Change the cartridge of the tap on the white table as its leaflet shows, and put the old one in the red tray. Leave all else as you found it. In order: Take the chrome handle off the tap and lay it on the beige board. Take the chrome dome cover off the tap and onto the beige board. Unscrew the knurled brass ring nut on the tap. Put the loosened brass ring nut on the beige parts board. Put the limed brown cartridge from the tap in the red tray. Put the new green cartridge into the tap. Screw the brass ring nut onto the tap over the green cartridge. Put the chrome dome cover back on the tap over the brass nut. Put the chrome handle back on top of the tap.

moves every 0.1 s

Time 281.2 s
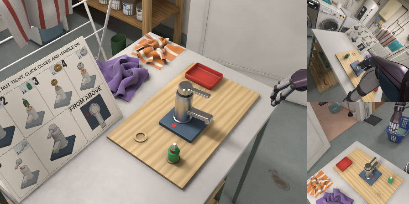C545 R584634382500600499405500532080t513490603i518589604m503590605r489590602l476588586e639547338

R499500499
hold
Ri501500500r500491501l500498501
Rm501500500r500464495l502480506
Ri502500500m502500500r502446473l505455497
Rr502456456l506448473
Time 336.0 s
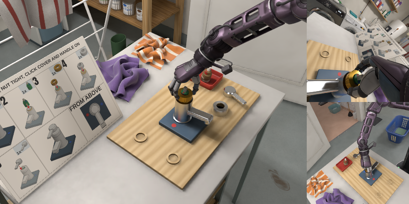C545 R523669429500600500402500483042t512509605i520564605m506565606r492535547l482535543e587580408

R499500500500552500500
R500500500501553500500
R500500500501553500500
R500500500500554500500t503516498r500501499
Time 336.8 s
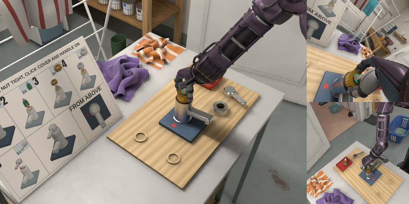C545 R524669430500600501466499594042t513510604i520564605m506565606r492536547l482535543e573572399

R501500499500518500500
hold
hold
hold
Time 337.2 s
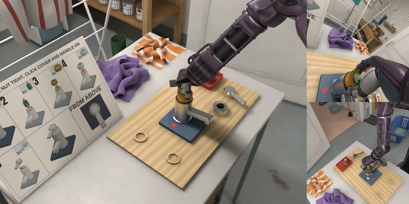C545 R524669430500600501481500598042t513510604i520564605m506565606r492536547l482535543e572573399

R500500500t501507500i499496500m500496499
R497500502500499500500t499500500i500499500m500499500
R486499510499494500500t500498500i500502500m500502500
R474499519499489501500t500497500i500505500m500505500
R473499527500486501500t501494500i500513500m500512500r500499501l500500501
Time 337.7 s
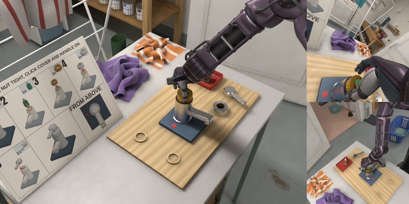C545 R519669433500600499474501597053t514500604i520566605m506567606r492536547l482535543e570575400

R483499530501485500500t499498500i500512500m500511500r500498505l500499503
R500499527500485500500r500499504
R514499521500485501500t494502501r500499503l501498504
R525499508501485501500r500500504l500500503
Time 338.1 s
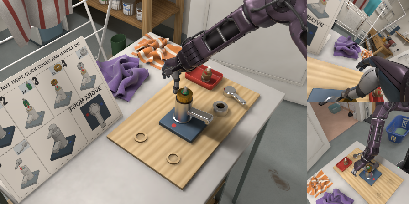C545 R516669443500600499456501590063t522502605i520578606m506577606r492534551l482534546e573578403

R529500493501484500500t489497500
R520500476500484500500t489492498m499500500r500500504l500500501
R507499466500484500500t494488498l501499502e518497504
R490499465500484500500t499489498e503498500
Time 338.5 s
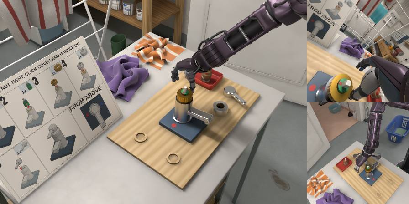C545 R524669438500600500439500579062t505502604i520578606m505577606r492534555l482533549e585577406

R477499471500485500500t504492499e489499496
R469500486500485500500t507497500e475499492
R468500500500485500500t508501501
R474500515500485500500t506505501
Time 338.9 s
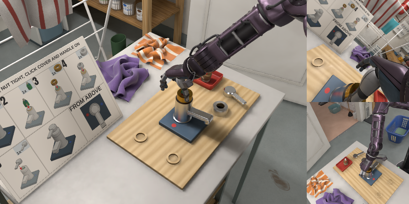C545 R514669431501600499424501565074t514490603i520578606m505578606r492534556l482533550e577576403

R485501523500485500500t500508501
R501500525500485501500t496509501
R516500520501484501500t490508501
R528501507501484500500t488503500
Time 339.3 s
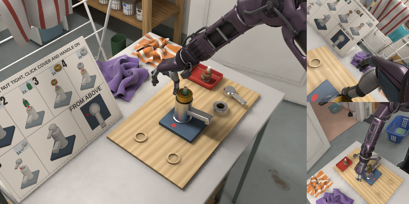C545 R510669438500600499413501549058t522507605i520578606m505578606r492534556l482533550e566576398

R532501493501484500500t488494500
R524501475500484501500t491487499
R511500464500484501500t498484499
R492499463500485500500t503488499
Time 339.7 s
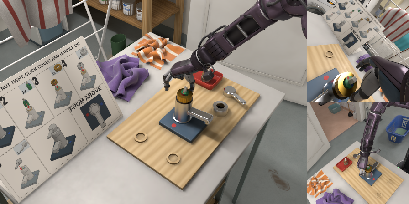C545 R520670433500600499405500530065t503500603i520578606m505577606r492534556l482533550e579575403

R479499470500486500500t507494500
R470499485500486500500t509499501
R468500500500485500500t507505502
R476501514500485500500t501508502
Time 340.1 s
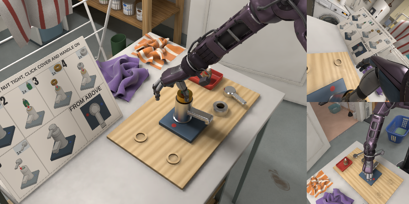C545 R511669425501600500401501511074t519490603i520578606m505578606r492534556l482533550e570575399

R488501522500484500500t495509502
R507501524500484501500t493509501e501518509
R522502519500484501500t491503500e515513514
R532501504500485500500t489497499e523503513
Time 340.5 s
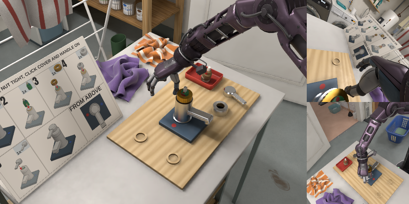C545 R509669433500600499400500490053t517512605i520578606m505578606r492534556l482533550e566581401

R534502489501485500500t490488499e524495509
R526500473500485500500t498484499
R516499467500485500500t505487499
R513498484500485500500t509495500
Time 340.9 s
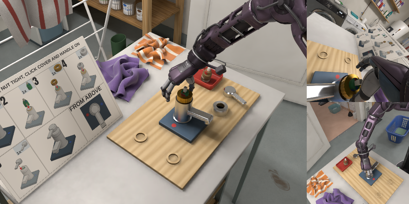C545 R520670427501600500404501471070t502495602i520578606m505577606r492534556l482533550e574578403

R513498506500486500500t511500501
R511500515500491500500t509502501
Rt504505502
R503500501500499500500t501506501
